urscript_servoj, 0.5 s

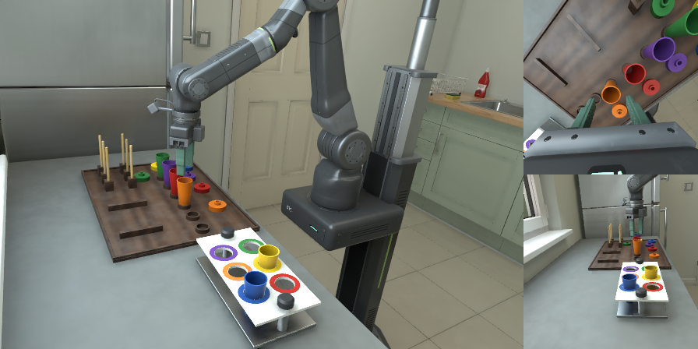R joints 5 30 92 0 58 33, 505 -106 129, 0 0 -100, -61 -79 0, 56. Torso joints 455. Base. Camera 836 800 523, -49 -78 -39, -86 50 9
servoj([0.0890, 0.5185, 1.6025, -0.0019, 1.0150, 0.5741])
rq_move(125)
set_torso([0.455])
set_base([0.000, 0.000, 0.0000])

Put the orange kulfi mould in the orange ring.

servoj([0.0903, 0.5535, 1.6261, -0.0017, 0.9566, 0.5731])
set_base([0.000, 0.000, 0.0003])
